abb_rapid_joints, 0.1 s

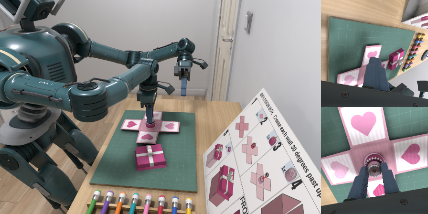R joints 88 17 -91 92 -92 88 -106, 450 -18 59, 0 1 -100, 0 -100 -1, 25. L joints 64 21 -39 67 86 -92 34, 577 79 124, -1 -67 -75, 0 -75 67, 0. Torso joints 354. Base. Camera 589 -783 541, -11 86 -49, 99 12 -2
T_ROB_R: MoveAbsJ [87.6,17.5,-90.9,92.0,-92.1,88.2,-105.5], vmax, fine, tool0;
T_ROB_R: g_MoveTo 25.0;
T_ROB_L: MoveAbsJ [64.0,21.1,-39.4,67.4,85.8,-91.7,34.3], vmax, fine, tool0;
T_ROB_L: g_MoveTo 0.0;
Set_torso [353.6];
Set_base [0.0,0.0,0.0];

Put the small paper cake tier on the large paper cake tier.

T_ROB_R: MoveAbsJ [87.3,17.5,-91.1,92.0,-92.5,87.8,-105.5], vmax, fine, tool0;
T_ROB_R: g_MoveTo 22.7;
Set_base [-0.1,-0.2,0.0];
